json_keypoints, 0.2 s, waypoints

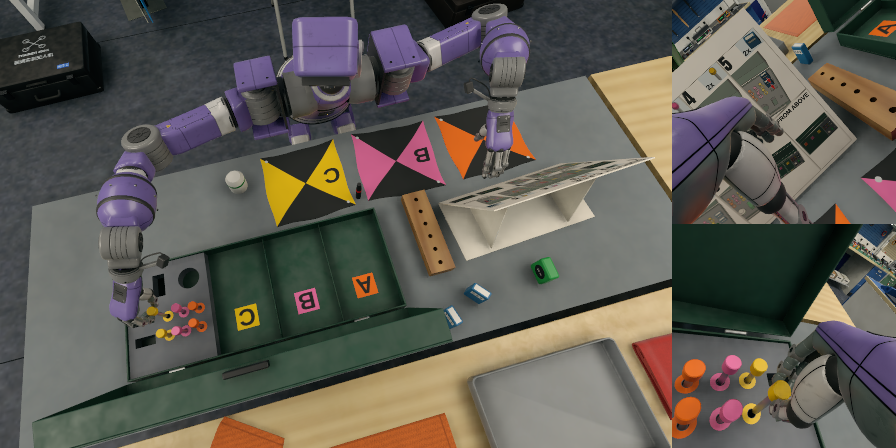R 557 -572 126, 3 3 -100, 82 -57 1, 13, tips 14 32 124, 24 62 125, 6 58 124, -10 43 56. L 380 359 151, 0 0 -100, -98 17 0, 96, tips 15 12 123, 21 -106 124, 4 -106 125, -13 -107 122. Base. Camera 815 -153 1022, -37 8 -93, 26 97 -2
{"right": {"points": [553.9, -575.2, 245.6, 543.9, -562.6, 125.6, 570.9, -581.2, 125.8], "thumb": [14.3, 32.0, 124.1], "index": [23.7, 61.8, 125.1], "middle": [5.7, 58.0, 124.0], "ring": [-9.9, 43.4, 55.8]}, "left": {"points": [379.9, 359.9, 271.5, 322.9, 369.6, 151.4, 437.1, 349.4, 151.6], "thumb": [15.1, 12.0, 123.1], "index": [21.1, -105.7, 124.2], "middle": [4.0, -106.2, 125.3], "ring": [-12.5, -106.9, 121.5]}, "base": [0.0, 0.0, 0.000]}

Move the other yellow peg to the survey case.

{"right": {"points": [552.0, -574.4, 235.4, 548.3, -564.2, 115.4, 564.9, -575.6, 115.6], "thumb": [16.5, 45.1, 120.6], "index": [21.9, 51.9, 121.7], "middle": [5.5, 54.4, 122.7], "ring": [-9.9, 43.0, 55.8]}, "left": {"points": [379.7, 359.8, 271.6, 322.8, 369.5, 151.5, 437.0, 349.3, 151.7]}, "base": [-0.2, 0.1, 0.000]}
